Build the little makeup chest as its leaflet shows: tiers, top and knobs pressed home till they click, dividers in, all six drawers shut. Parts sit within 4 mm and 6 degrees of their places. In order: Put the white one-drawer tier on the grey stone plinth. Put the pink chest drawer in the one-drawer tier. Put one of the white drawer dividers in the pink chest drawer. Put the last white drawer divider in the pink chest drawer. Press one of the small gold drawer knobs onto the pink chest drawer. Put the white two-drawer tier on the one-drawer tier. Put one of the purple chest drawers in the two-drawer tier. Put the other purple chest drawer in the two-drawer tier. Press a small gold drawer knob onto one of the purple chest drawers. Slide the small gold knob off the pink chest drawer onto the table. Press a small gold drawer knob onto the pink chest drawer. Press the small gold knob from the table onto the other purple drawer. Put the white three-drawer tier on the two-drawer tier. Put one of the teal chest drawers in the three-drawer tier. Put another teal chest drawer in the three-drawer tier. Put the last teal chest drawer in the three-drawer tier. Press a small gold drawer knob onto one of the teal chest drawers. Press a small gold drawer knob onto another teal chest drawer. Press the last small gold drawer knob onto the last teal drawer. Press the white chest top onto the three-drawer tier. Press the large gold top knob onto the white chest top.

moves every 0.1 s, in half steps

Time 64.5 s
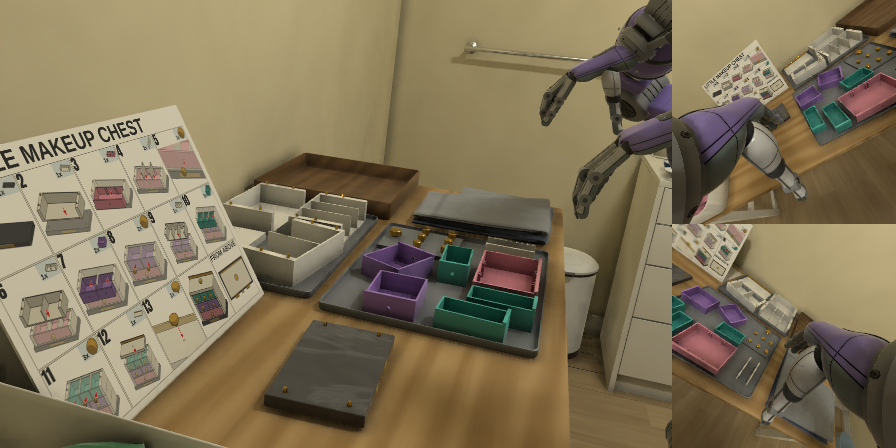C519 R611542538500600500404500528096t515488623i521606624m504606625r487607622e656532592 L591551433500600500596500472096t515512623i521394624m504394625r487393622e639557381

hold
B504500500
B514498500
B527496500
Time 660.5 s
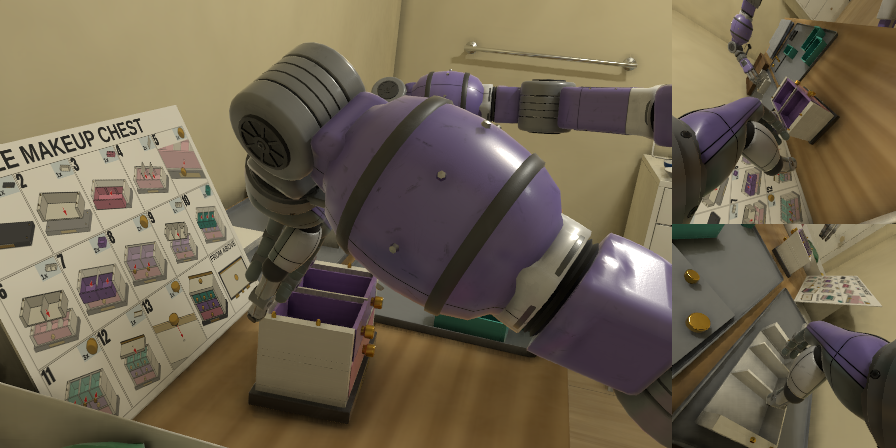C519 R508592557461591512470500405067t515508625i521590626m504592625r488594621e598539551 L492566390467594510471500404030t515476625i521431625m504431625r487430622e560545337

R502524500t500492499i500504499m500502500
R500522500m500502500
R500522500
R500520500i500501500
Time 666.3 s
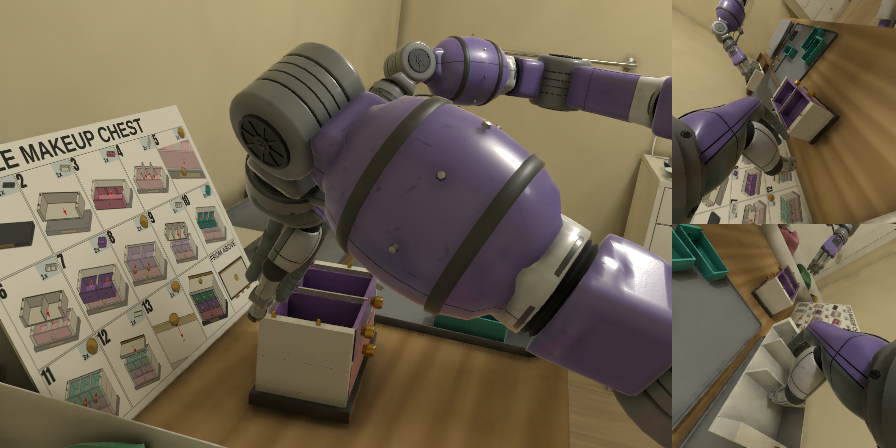C519 R511570513461591511474500404050t514514624i521579625m505579625r488580621e603527554 L492566390467594510471500404030t515476625i521431625m504431625r487430622e560545337

R499488416500498500500
R499490414
R499494414498496500500
R497492413e461484473
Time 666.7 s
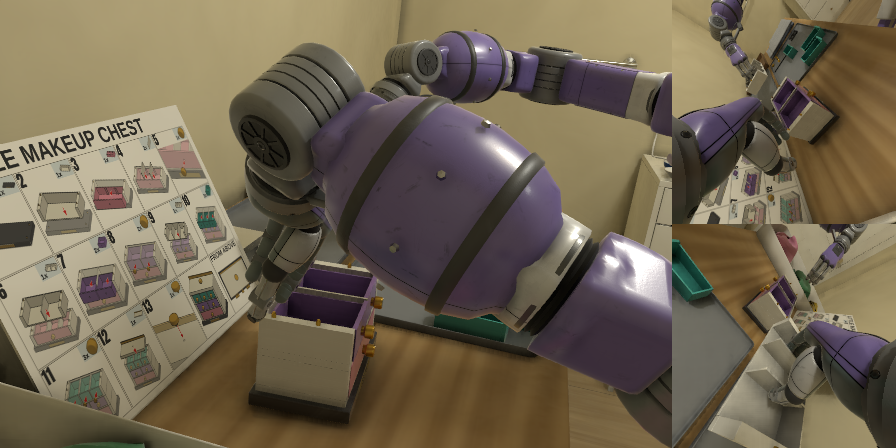C519 R510568495461591510475500403050t515514624i521579625m505579625r488580621e596525550 L492566390467594510471500404030t515476625i521431625m504431625r487430622e560544337

R500490412500498500500
R502488412500498500500
R505490415500496500500
R502492418e461482462
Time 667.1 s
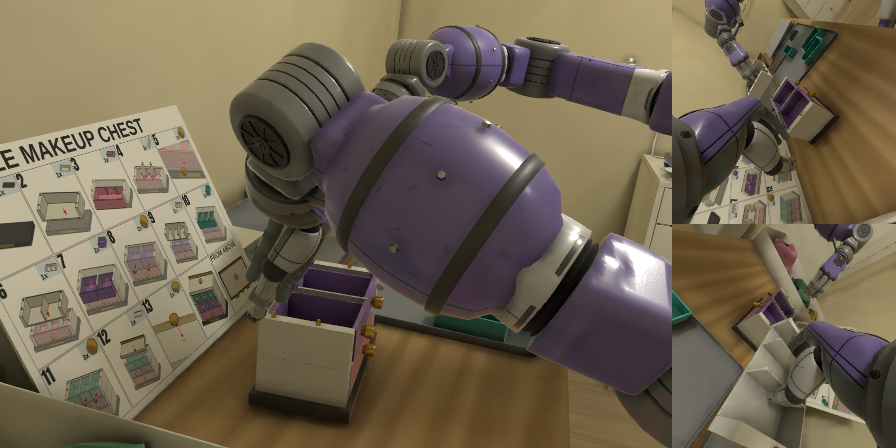C519 R511567476461592510477500403050t515514624i521579625m505579625r488580621e588521543 L492566390467594510471500404030t515476625i521431625m504431625r487430622e560545337

R499494418
R499496418500498500500
R500500420
R499498426500498500500e465486455
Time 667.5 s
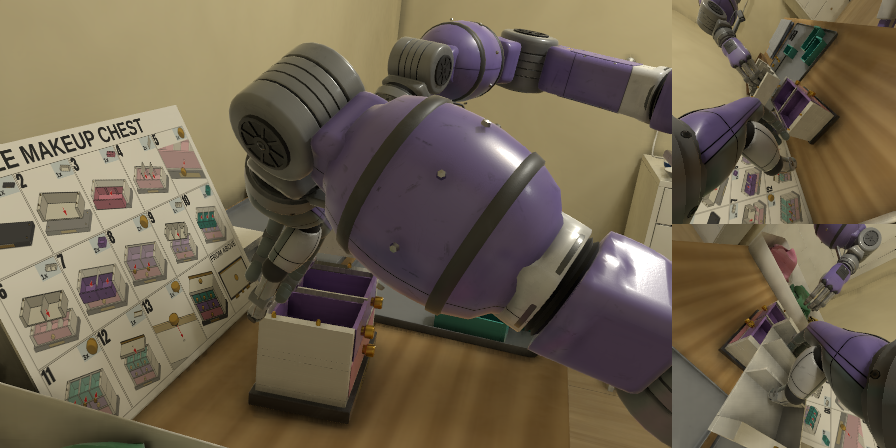C519 R510566459461592510478501402050t515514624i521579625m505579625r488580621e580518534 L492566390467594510471500404030t515476625i521431625m504431625r487430622e560544337

R498498430
R497498432498498501500
R495500433498496501500
R492504437
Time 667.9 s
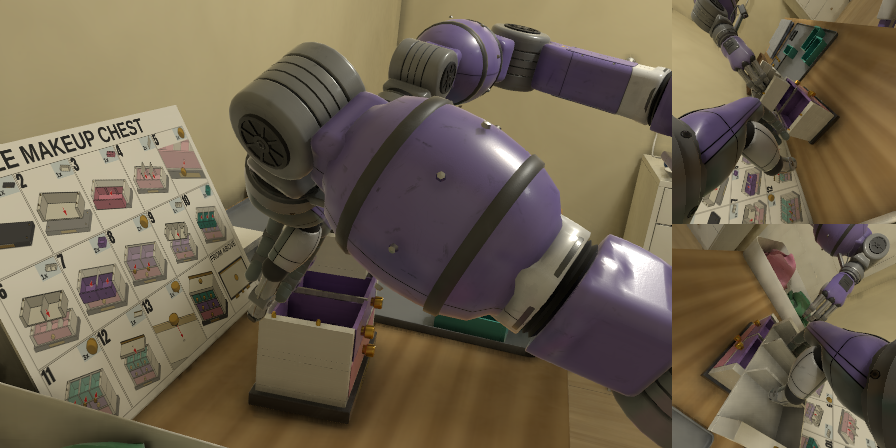C519 R509566444461592508480500402050t515514624i521579625m505579625r488580621e573517524 L492566390467594510471500404030t515476625i521431625m504431625r487430622e560545337

R492502437500498500500e473492447
R495502443
R497504452
R497506469
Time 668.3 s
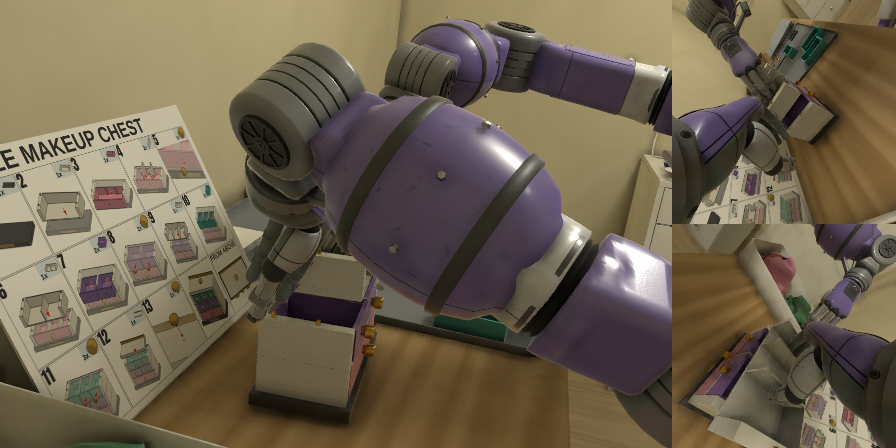C519 R508567432461592508481500402050t515514624i521579625m505579625r488580621e568516514 L492566390467594510471500404030t515476625i521431625m504431625r487430622e560545337

R495506478
R497506487
R498504491
hold
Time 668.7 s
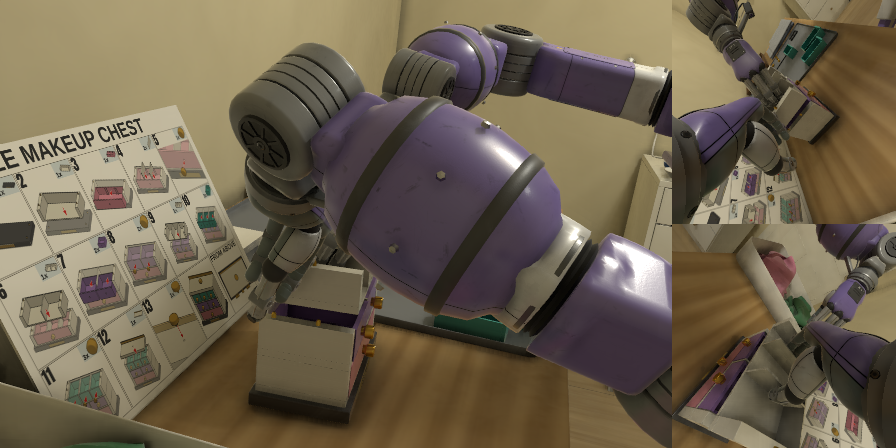C519 R507569428461592508481500402050t515514624i521579625m505579625r488580621e567517511 L492566390467594510471500404030t515476625i521431625m504431625r487430622e560545337

hold
hold
Rt503536491
hold
hold
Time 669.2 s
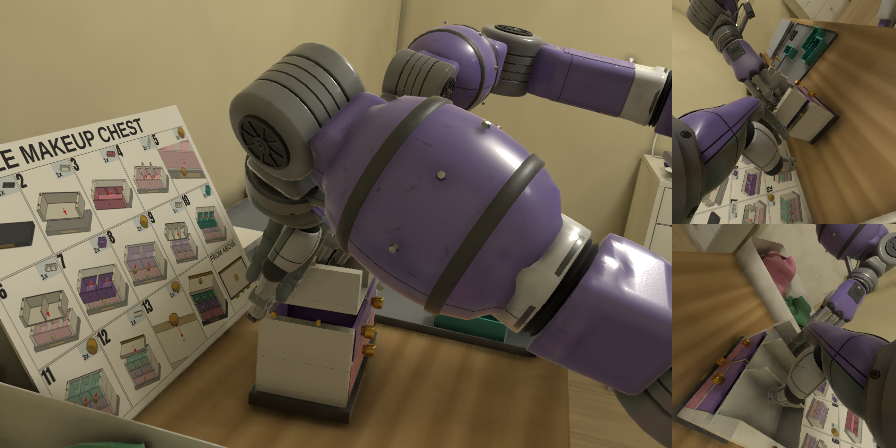C519 R507569428461592508481500402050t516514624i521579625m505579625r488579621e567518511 L492566390467594510471500404030t515476625i521431625m504431625r487430622e560545337

R500502500
R500504500502500500500
R500506500501500502500
R500506500
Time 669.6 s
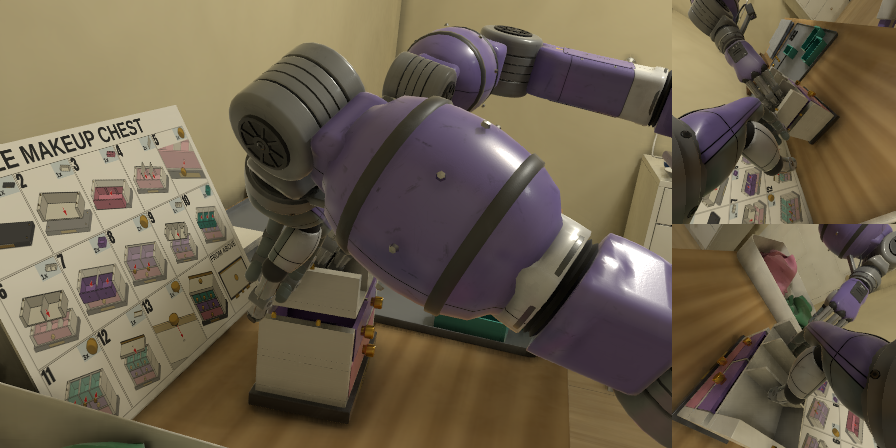C519 R507570428460591508481501402050t516514624i521579625m505579625r488579621e567518511 L492566390467594510471500404030t515476625i521431625m504431625r487430622e560545337

R500508500500502502500
R500508500
R500508500
R500506500
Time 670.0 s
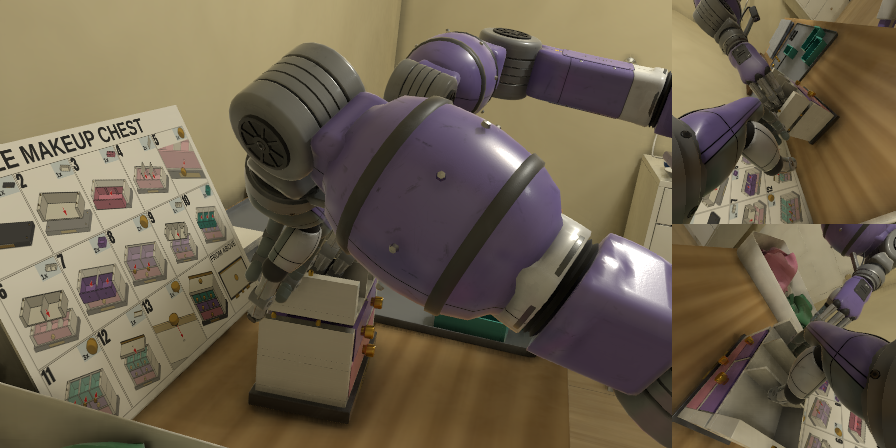C519 R507572428460591509480500402050t516514624i521579625m505579625r488579621e566519511 L492566390467594510471500404030t515476625i521431625m504431625r487430622e560545337

R500502500501500502500t501536490
hold
R500498500500500500500
hold
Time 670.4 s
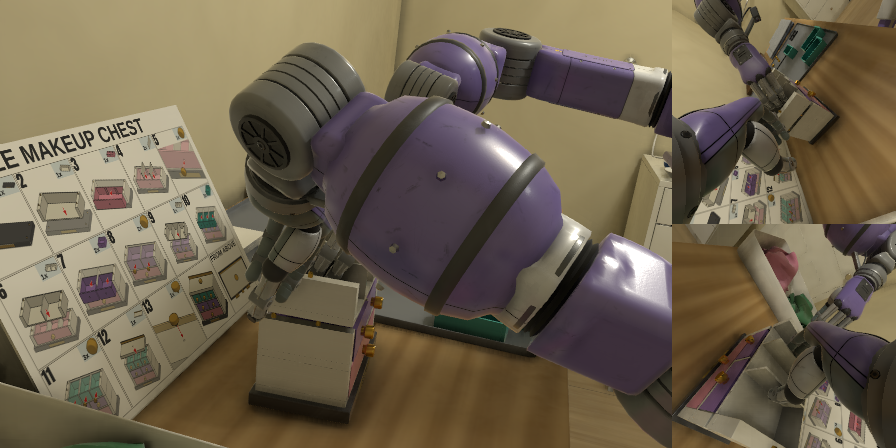C519 R506572428459591509480501402050t516514624i521579625m505579625r488579621e566519511 L492566390467594510471500404030t515476625i521431625m504431625r487430622e560545337

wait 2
R502500500
R500502500
R500502500
R500502500
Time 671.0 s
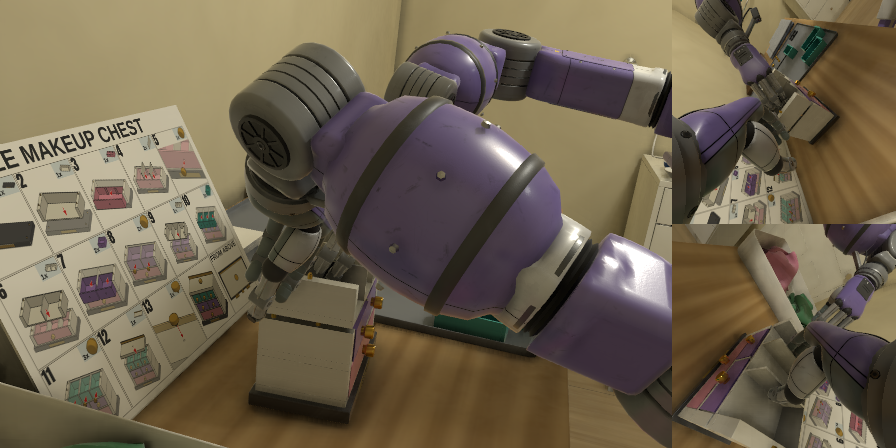C519 R506572428459591509480501402050t516514624i521579625m505579625r488579621e566519511 L492566390467594510471500404030t515476625i521431625m504431625r487430622e560545337

hold
R500502500
R500502500
R500504500
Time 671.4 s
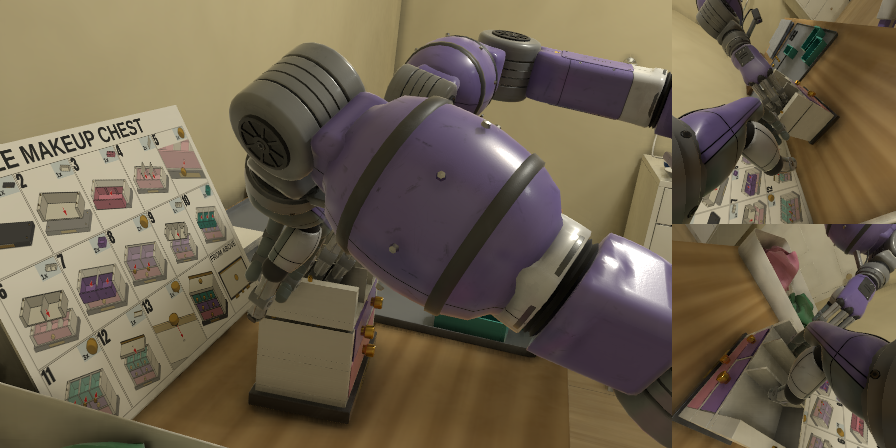C519 R506573428459591509480501402050t516514624i521579625m505579625r488579621e566519511 L492566390467594510471500404030t515476625i521431625m504431625r487430622e560545337

R500504502500500498500
Rt500535490
R500502500
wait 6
R500504500
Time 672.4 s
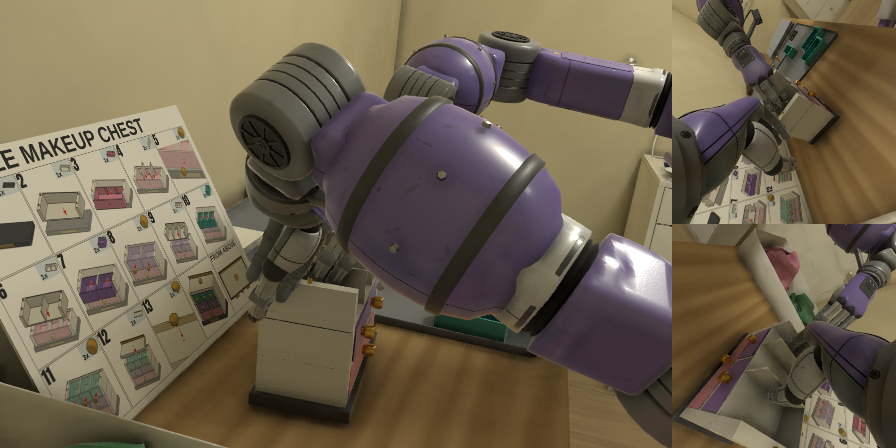C519 R506574428460591509480501402050t515514624i521579625m505579625r488579621e566520511 L492566390467594510471500404030t515476625i521431625m504431625r487430622e560545337

R500508500
R500510500502498500500
R500510500
R500512502
R500514502
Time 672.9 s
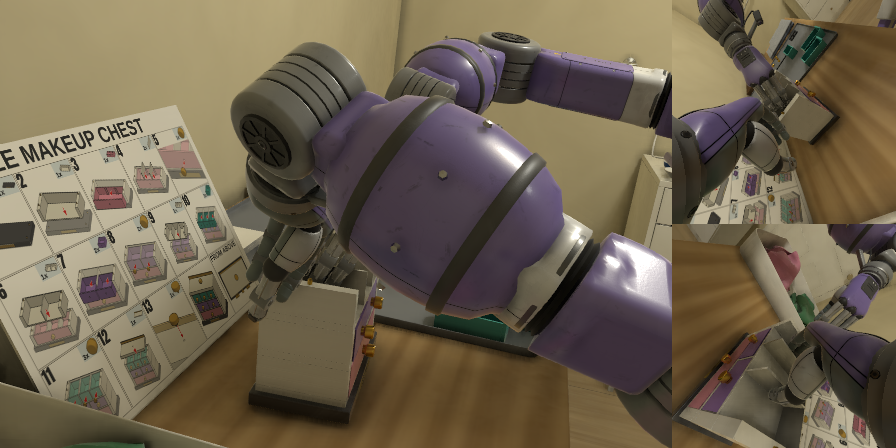C519 R507574428459591509480501402050t515514624i521579625m504579625r488579621e566520511 L492566390467594510471500404030t515476625i521431625m504431625r487430622e560545337

R500516502
R500518502
hold
R500518502
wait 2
R500520502
hold
R500522502t504536491
R500524502
Re499504498
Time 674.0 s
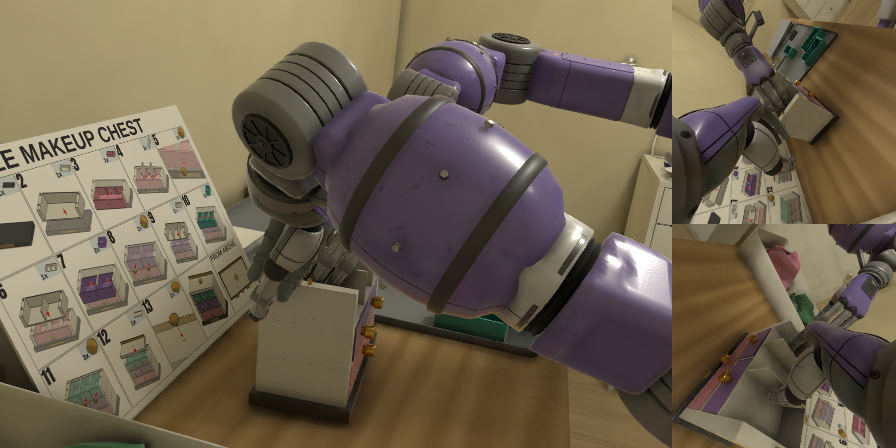C519 R507574428459591509480500402050t514514624i520579625m504579625r488579621e566521511 L492566390467594510471500404030t515476625i521431625m504431625r487430622e560545337

hold
hold
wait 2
R500520502
R500518502
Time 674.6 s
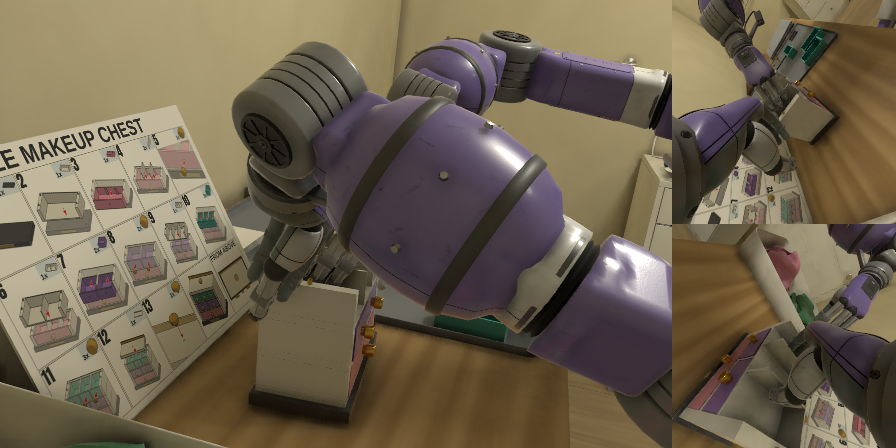C519 R507574428459591509480501402050t514514624i520579625m504579625r488579621e566520511 L492566390467594510471500404030t515476625i521431625m504431625r487430622e560545337

R500514502
R500512502
R500508500
R500506500500500498500
R500502500
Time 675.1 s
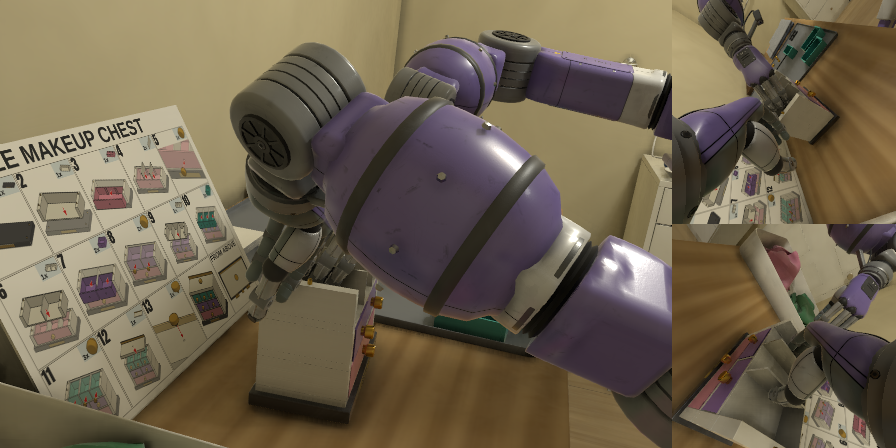C519 R506574428460591509480501402050t515514624i521579625m504579625r488579621e566520511 L492566390467594510471500404030t515476625i521431625m504431625r487430622e560545337

R500500500
hold
R500500500
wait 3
R500498500
hold
R500496500t501536491
R502494500
hold
hold
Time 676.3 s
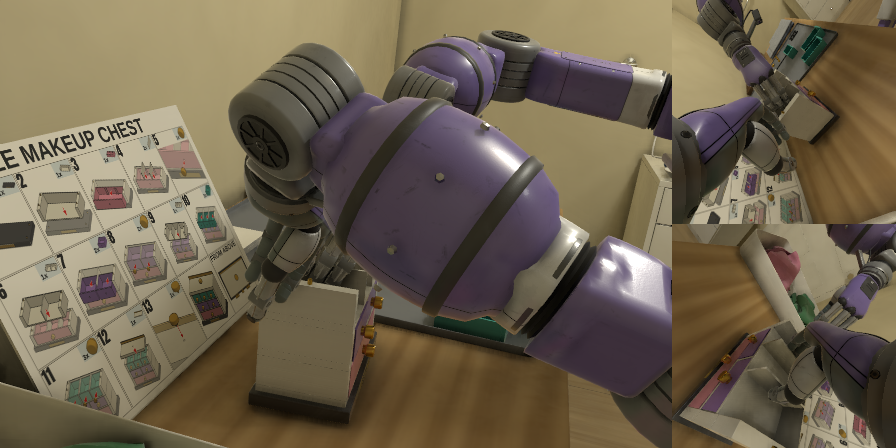C519 R506574428460591509480501402050t516514624i521579625m505579625r488579621e566520511 L492566390467594510471500404030t515476625i521431625m504431625r487430622e560545337

R500494500
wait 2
R502498500t500519497i500489499m500494499r500498500
R502500500t499500500i499500500m500499500r499500500
Rt500499500i500501500m500501500r500501500
R500500502t500499500i500502500m500502500r500502500
Rt500499500i500502500m500502500r501502500
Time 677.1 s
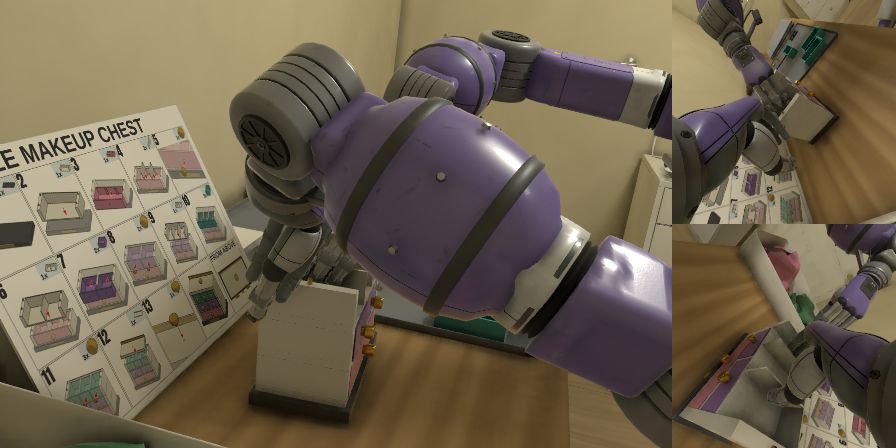C519 R506574428460591509480501402055t516512624i521582626m505581626r488581621e566520511 L492566390467594510471500404030t515476625i521431625m504431625r487430622e560545337

Rt500498500i500502500m500503500r500503500
Rt500492500i500507500m500507500r500508500
Rt500489500i500512500m500512500r500513500
Ri500509500m500508500r500509500
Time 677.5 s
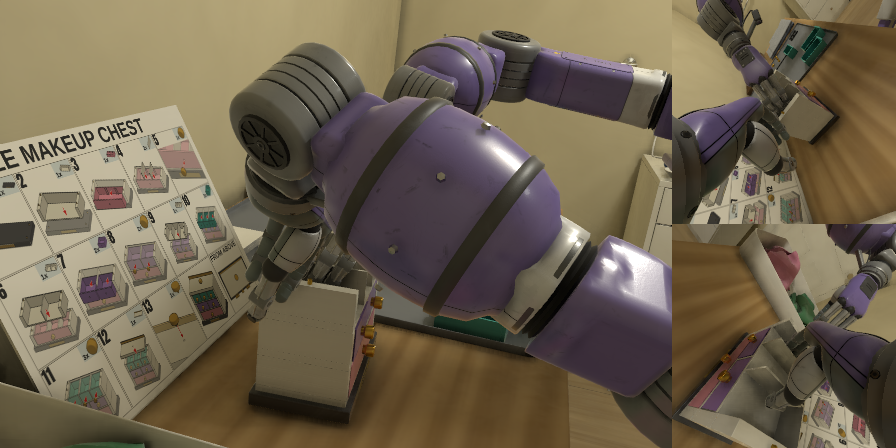C519 R506574428460591509480501402073t516503625i521591626m505591626r488592622e566520511 L492566390467594510471500404030t515476625i521431625m504431625r487430622e560545337

Rt499496500i500503500
hold
R500492500
R500482498
R500472498
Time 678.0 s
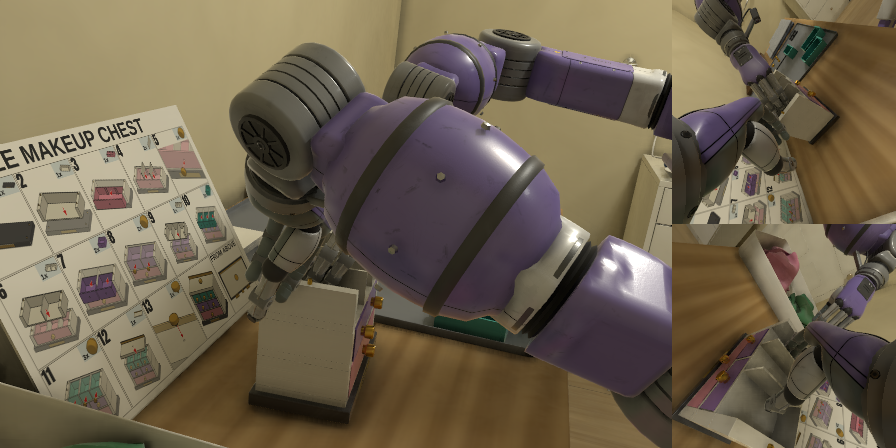C519 R506572428460591509480501402076t515501625i521592626m505592626r488593622e566519511 L492566390467594510471500404030t515476625i521431625m504431625r487430622e560545337

R500466500
R501464502e504476501
R503468507
R509472514
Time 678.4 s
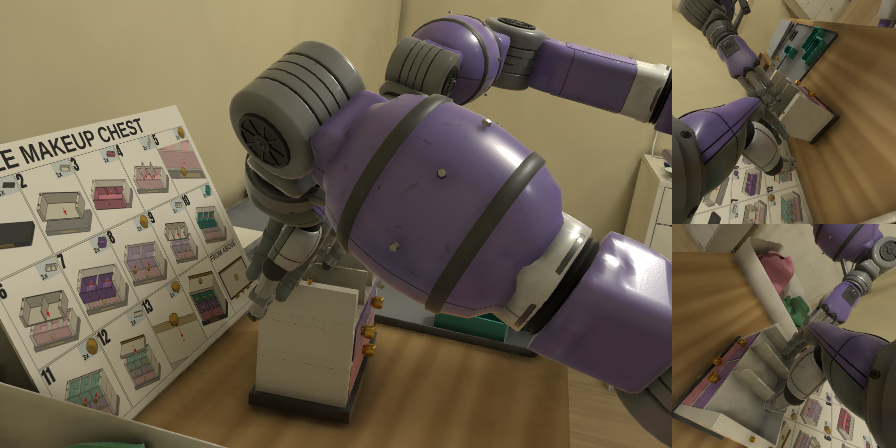C519 R507564429460591509480501402076t515501625i521592626m505592626r488593622e567514511 L492565390467594510471500404030t515476625i521431625m504431625r487430622e560544337

R518480527500502500500
R525484543500504500500
R530490556500504500500
R540496567500504500500e536492566
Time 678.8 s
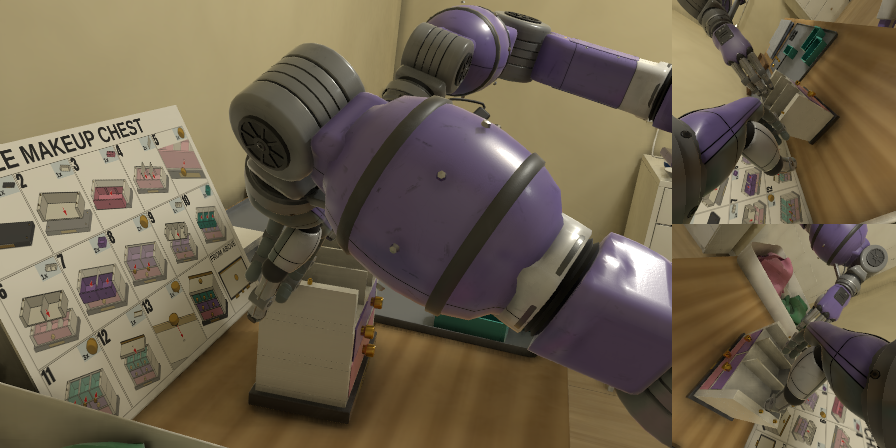C519 R512561437460591510478501402076t515501625i521592626m505592626r488593622e571513520 L492566390467594510471501404030t515476625i521431625m504431625r487430622e560544337

R545502572500504500500
R549506573500504500500e549496571
R547510570500504498500
R544516568500504498500
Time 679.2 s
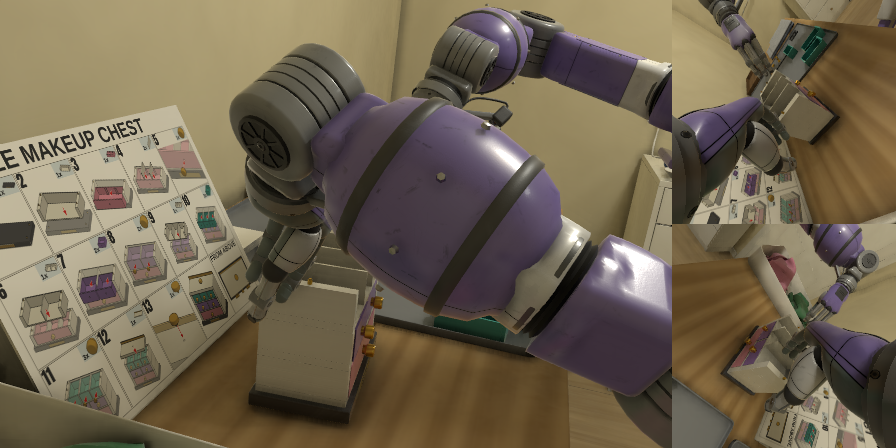C519 R522562452459591511475501403076t515501625i521592626m505592626r488593622e582512535 L492566390467594510471501404030t515476625i521431625m504431625r487430622e560545337

R542524569500504500500
R542532567500504500500e557514556
R542536565500504498500
R540538565500504498500
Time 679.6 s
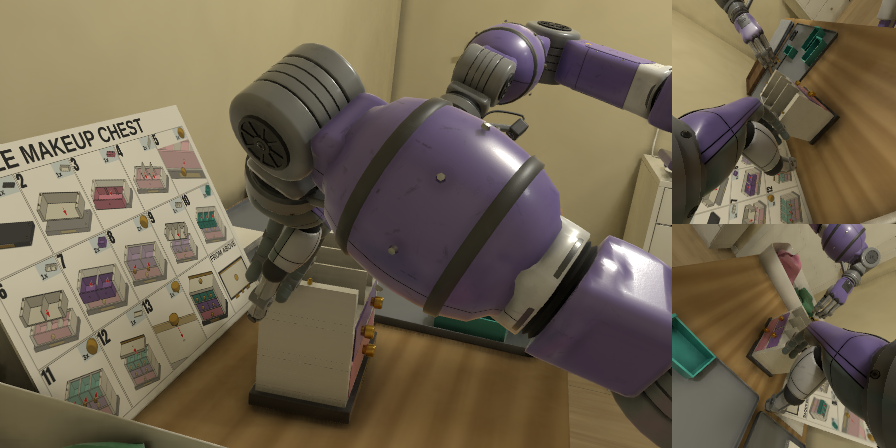C519 R531568467460591512472500404076t515501625i521592626m505592626r488593622e594516547 L492566390467594510471501404030t515476625i521431625m504431625r487430622e560545337

R539540564500506500500
R537540564
R539538564500504500500
R542540565500504500500e574520534
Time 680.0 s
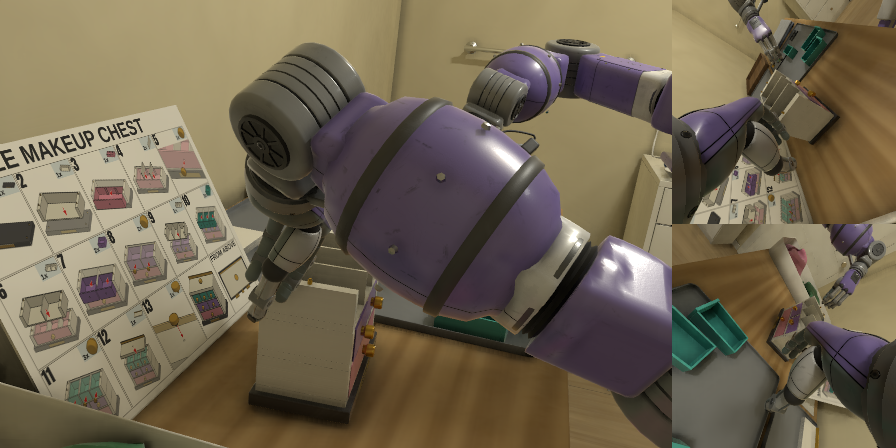C519 R538576479460591513470500405076t515501625i521592626m505592626r488593622e609522557 L492566390467594510471501404030t515476625i521431625m504431625r487430622e560545337

R541538561500504500500
R533534551
R523524534500502498500
R510512517
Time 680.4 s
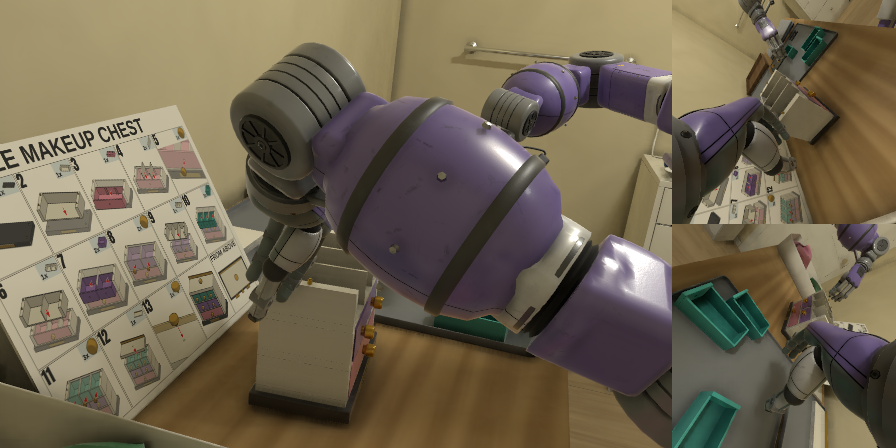C519 R547583491460591514467500405076t515501625i521592626m505592626r488593622e622526561 L492566390467594510471501404030t515476625i521431625m504431625r487430622e560545337

hold
hold
hold
Ri500501500
Rt500497500i501504500m500502500r499492500
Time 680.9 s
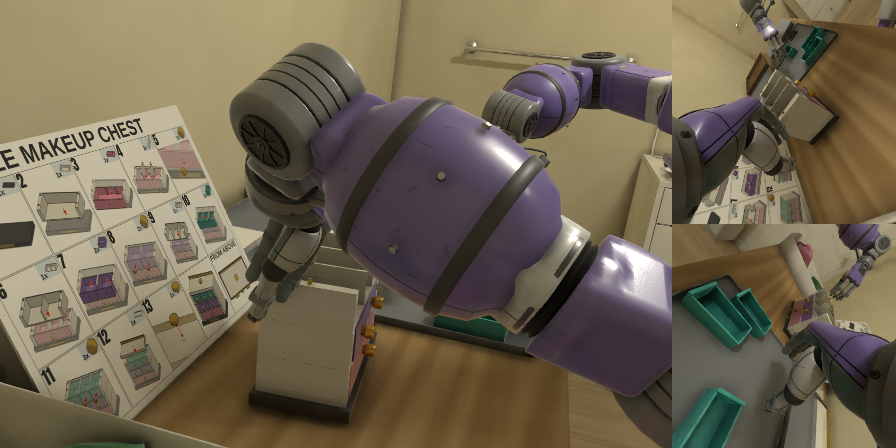C519 R547584492460591514467500406077t515501625i521593626m505592626r488593622e623526561 L492566390467594510471500404030t515476625i521431625m504431625r487430622e560545337

Rt500493500i502509500m500507500r500467490
Rt500489499i502511499m501511500r502450467
Rt500490498i502509498m502511499r503459450
Rr502481460
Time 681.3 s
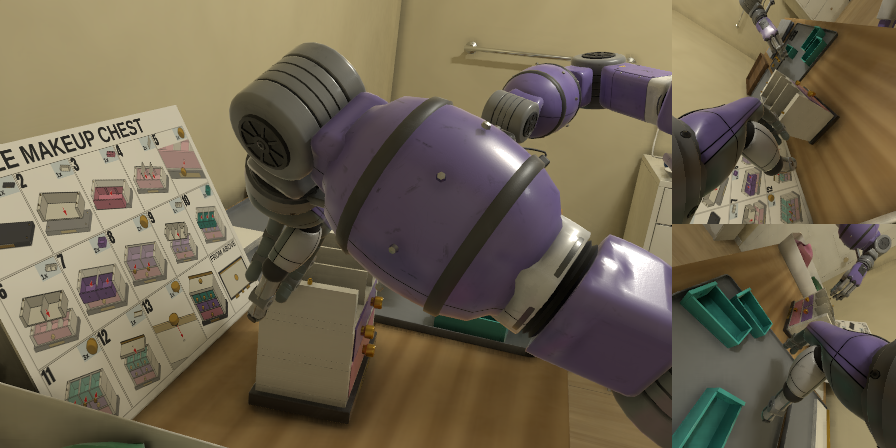C519 R547584492460591514467500406096t515489623i523604625m506604625r490540580e622526561 L492566390467594510471500404030t515476625i521431625m504431625r487430622e560545337

hold
Rr500499493
Rr500501496
Rr500501497
